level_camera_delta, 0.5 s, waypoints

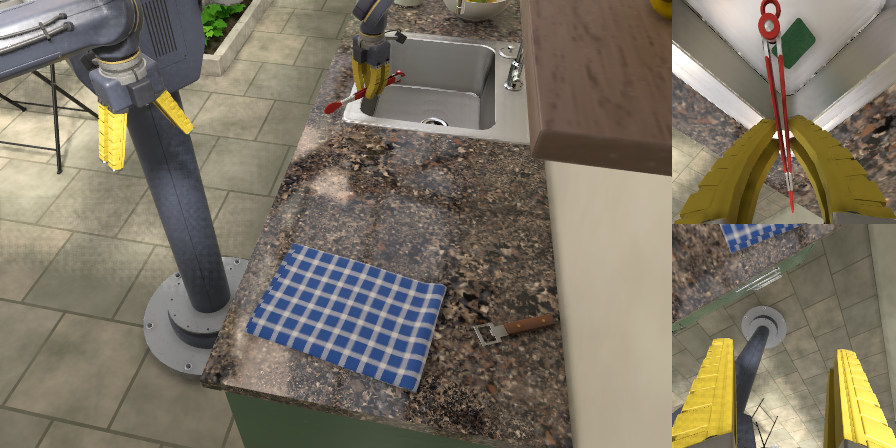R -322 563 708, 0 100 0, -69 0 -72, 110. L 90 787 1225, 1 100 0, 63 0 -78, 10. Camera 837, 0 73 68, 100 0 0

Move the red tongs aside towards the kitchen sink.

R500500500500500500500 L454508695500438501496
